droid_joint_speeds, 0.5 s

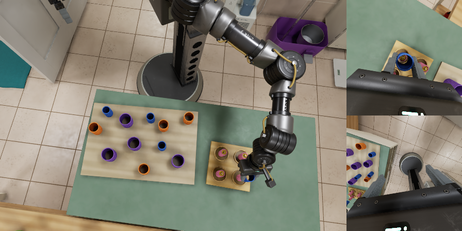R joints 134 -9 -108 86 -67 45 -173, 453 60 427, 0 0 -100, 0 -100 0, 110. L joints 103 128 -104 78 -63 -14 -73, 49 864 139, 13 37 -92, 94 -33 0, 37. Torso joints 875. Camera 363 748 1101, -14 -25 -96, -91 41 3

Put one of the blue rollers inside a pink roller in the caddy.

[0.00, 0.00, 0.00, -0.01, 0.00, 0.01, 0.00, 0.00, 0.10, 0.00, -0.10, -0.05, 0.05, -0.03, -0.06, 0.75, -0.001]
